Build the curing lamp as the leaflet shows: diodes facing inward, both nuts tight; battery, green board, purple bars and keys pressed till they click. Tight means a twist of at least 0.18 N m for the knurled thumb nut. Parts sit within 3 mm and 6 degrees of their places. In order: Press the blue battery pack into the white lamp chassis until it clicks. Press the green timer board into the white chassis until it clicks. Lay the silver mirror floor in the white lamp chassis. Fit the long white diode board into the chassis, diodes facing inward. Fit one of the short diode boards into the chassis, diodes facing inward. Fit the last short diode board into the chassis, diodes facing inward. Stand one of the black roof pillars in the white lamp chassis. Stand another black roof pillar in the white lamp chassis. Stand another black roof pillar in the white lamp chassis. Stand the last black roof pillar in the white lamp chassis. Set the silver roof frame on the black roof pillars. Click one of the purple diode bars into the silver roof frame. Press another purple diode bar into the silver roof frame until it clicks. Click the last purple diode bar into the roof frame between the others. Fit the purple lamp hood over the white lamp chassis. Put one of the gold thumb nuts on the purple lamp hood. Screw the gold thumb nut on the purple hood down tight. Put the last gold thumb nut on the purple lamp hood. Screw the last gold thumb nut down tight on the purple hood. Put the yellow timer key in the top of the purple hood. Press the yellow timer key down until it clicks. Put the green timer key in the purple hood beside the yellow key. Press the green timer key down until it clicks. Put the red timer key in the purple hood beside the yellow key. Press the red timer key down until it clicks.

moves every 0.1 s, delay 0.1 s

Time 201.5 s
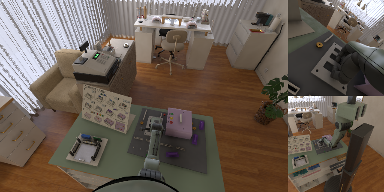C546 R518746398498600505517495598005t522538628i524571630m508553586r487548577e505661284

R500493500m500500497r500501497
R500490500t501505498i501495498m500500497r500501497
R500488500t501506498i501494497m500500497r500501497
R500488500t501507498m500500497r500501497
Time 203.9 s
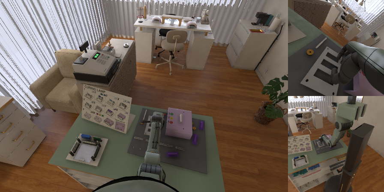C546 R522737403500600502523498597024t522526629i523586631m508553590r487548580e506659289

Rt500474519i502530518m498533551
Rt499467514i508531511m498563553
Rt498472505i507521503m499559534
Rt498485500i506509500m503542510
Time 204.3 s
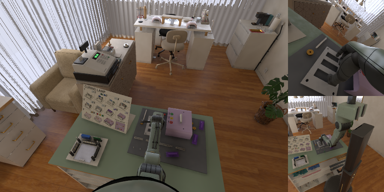C546 R522737403500600502523498597091t522497648i527620650m505595647r487548580e506659289

Rt498494499i502503500m503519500
Rm502510499
hold
hold
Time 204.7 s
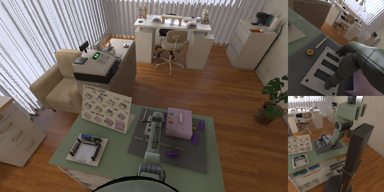C546 R522736403500600502523498597115t520487647i530625649m508625650r487548580e506659289

Rt500506501i500496501m500498500
Rt500509501i500493501m500494500
Rt500512501i500490500m500491500
Rt500511500i501490500m500489500
Rt500511500i501490500m500489500
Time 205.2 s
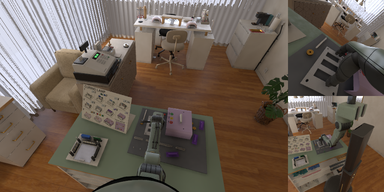C546 R522737403500600502523498597100t520498649i530616650m508619650r487548580e506659289

Rt500511500i500490500m500489500
Rt500506500i500489500m500489500
Rt500506500i500496500m500495500
Ri500496500m500495500
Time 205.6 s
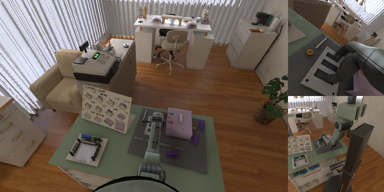C546 R522737403500600502523498597076t520509649i531603650m508605650r487548580e506659289

Rt500501500i500499500m500499500
Rt500504500i500497500m500497500r500501498
Rt500501500i500499500r500501500
Rt500503500i500499500
Rt500499500m500499500r500500501
Rm500499500
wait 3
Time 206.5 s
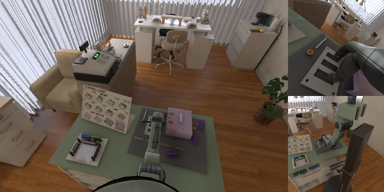C546 R522737403500600502523498597069t520512649i531600650m508600650r487549580e506659289

hold
hold
hold
hold
R500501500
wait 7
R499504500
R499509500
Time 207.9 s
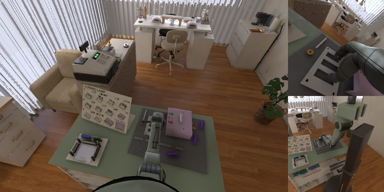C546 R522737403500600502523498597069t520512649i531600650m508600650r487549580e506658289

R500510500
R500508500
R500506500
R500504500
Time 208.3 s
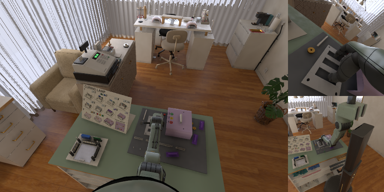C546 R521741402500600502523498597069t520512649i531600650m508600650r487549580e506658290

R500502500
R500501500
hold
hold
Rt499500500
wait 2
Rt500504500i500497500m500497500
Rt500505500i500495500m500495500
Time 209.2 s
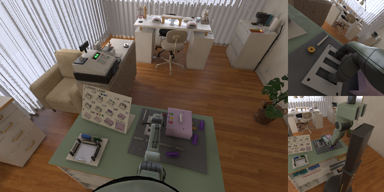C546 R521742403500600501523499597069t520512649i531600650m508600650r487549580e506658291

R500501500m500495500
Rt500505500i500495500m500495500
Rt499500500i500499500m501500500
Rt500508499i500497499m500497499r500500499
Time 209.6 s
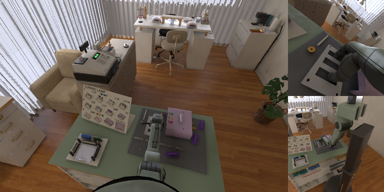C546 R521742403500600501523499597063t519514649i531595650m508596650r487549580e506658291

Rt501516498i499494499m500494498r500500496
Rt501522497i499491499m499491498
Rr500500496
Rt501522497i499489499m500489498r500500497
Rr500500497
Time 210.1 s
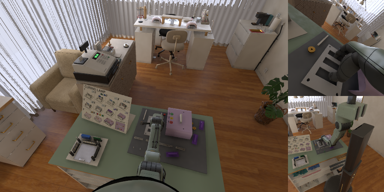C546 R521742403500600501523499597060t519516648i530595650m508595649r487549575e506658291

Rr500500497
Rr500501497
hold
Rr500501497
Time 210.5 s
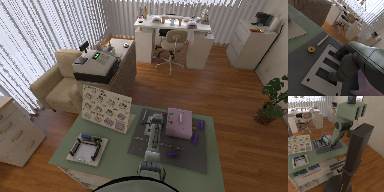C546 R521742403500600501523499597059t519516648i530594650m508594649r487550571e506658291

R500499500
R500497500r500501497
R500495500
R500494499t502519498i500489499m500490498r500501499
